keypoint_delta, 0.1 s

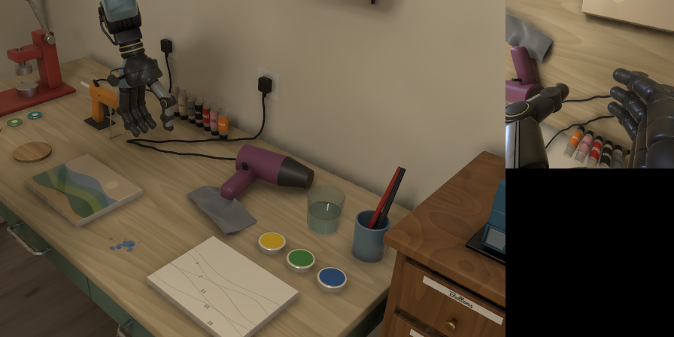R -237 662 1254, 26 94 -24, -79 34 50, 64, tips 0 -45 176, 30 43 178, 0 43 178, -30 43 178. Camera 1534, 1 53 85, 100 -2 0

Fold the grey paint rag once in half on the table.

R503500493498503507504498498t500504500i500496500m500496500r500496500
